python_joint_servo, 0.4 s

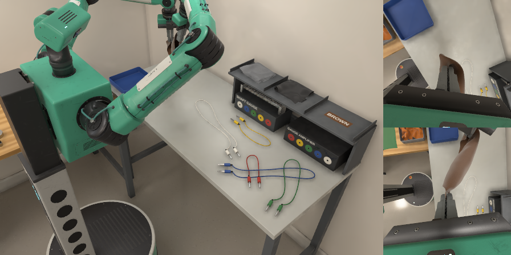R joints 133 24 -108 87 141 -77 -36, 556 -16 1288, -3 34 -94, 100 6 -1, 2. L joints 128 27 -118 86 116 -88 103, 639 173 1192, 8 13 -99, 80 -59 -1, 2. Torso joints 641. Base. Camera -242 -1069 1891, 49 60 -64, 77 -63 0
right.servo_j([2.320, 0.412, -1.892, 1.520, 2.453, -1.345, -0.636])
right.gripper.move(0.002)
left.servo_j([2.239, 0.470, -2.058, 1.503, 2.017, -1.530, 1.803])
left.gripper.move(0.002)
torso.move(0.641)
base.move(0.000, 0.000, 0.000)

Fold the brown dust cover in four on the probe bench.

right.servo_j([2.359, 0.337, -1.922, 1.463, 2.431, -1.465, -0.656])
right.gripper.move(0.000)
left.servo_j([2.205, 0.447, -2.070, 1.523, 2.017, -1.476, 1.821])
left.gripper.move(0.000)
torso.move(0.642)
